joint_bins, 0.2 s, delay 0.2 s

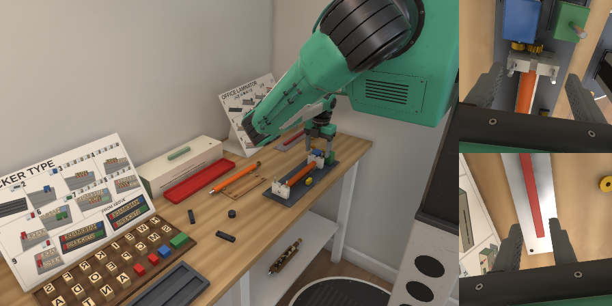R joints 20 34 -26 88 38 -92 111, 556 -350 93, 0 0 -100, -100 0 0, 31. L joints 44 -10 -94 79 45 -87 2, 348 -208 85, 0 1 -100, -100 0 0, 73. Torso joints 852. Base. Camera -131 801 694, 60 -63 -49, -74 -67 -5

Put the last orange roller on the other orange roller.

128 125 127 129 126 127 130 144 125 148 138 147 124 121 154 209 128 128 128 128
